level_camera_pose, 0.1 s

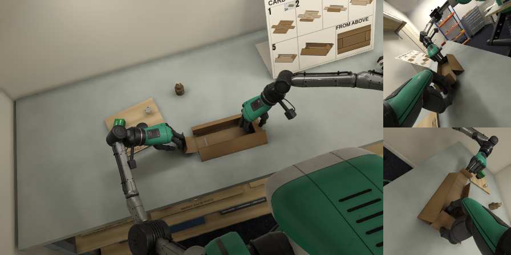R 124 1065 593, 10 100 1, -96 10 -25, 25, tips 15 27 124, 23 68 124, 6 68 124, -10 42 59, -22 41 53. L -162 1058 521, 33 94 9, -91 34 -23, 7, tips 16 -38 122, 23 -61 124, 6 -61 124, -10 -40 65, -21 -39 59. Base. Camera 1082, -8 87 49, 100 10 0
R531766398510600501404510475025t500500500i500500500m500500500r500500500l500500500 L460765380533594509409534477007t500500500i500500500m500500500r500500500l500500500 B500500500

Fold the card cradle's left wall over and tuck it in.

R532769398511599501404511474011t501505499i500498500r500500499 L464761381529596507407530477022t499510502i501496501m500495502r500500501l500500501
